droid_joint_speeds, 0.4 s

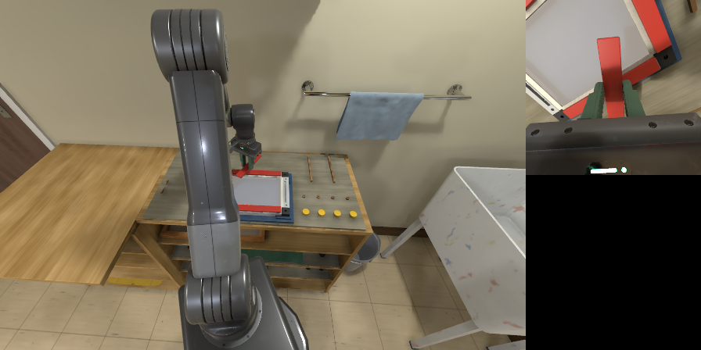R joints 17 40 89 0 51 36, 509 -201 899, 0 0 -100, 80 60 0, 25. Torso joints 443. Base. Camera -93 -31 1486, 65 -26 -72, -37 -93 0

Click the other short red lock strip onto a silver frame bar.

[0.50, -0.15, 0.30, 0.01, -0.15, -1.30, 1.00, 0.000, 0.000, 0.000, 0.000]
